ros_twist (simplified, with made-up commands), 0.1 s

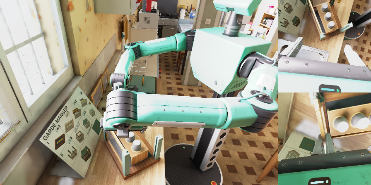R 652 -79 198, -1 0 -100, -11 99 0, 7. L 746 234 404, -22 -47 -86, -91 41 1, 110. Base. Camera 896 623 837, -37 -74 -56, -90 43 4

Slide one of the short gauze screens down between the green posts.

right_twist: {linear: {x: 0.007, y: 0.004, z: -0.058}, angular: {x: 0.00, y: 0.00, z: 0.00}}
right_gripper: {position: 0.000}
left_twist: {linear: {x: 0.000, y: 0.000, z: 0.000}, angular: {x: 0.00, y: 0.00, z: 0.00}}
left_gripper: {position: 0.110}
cmd_vel: {linear: {x: 0.000, y: 0.000}, angular: {z: 0.00}}
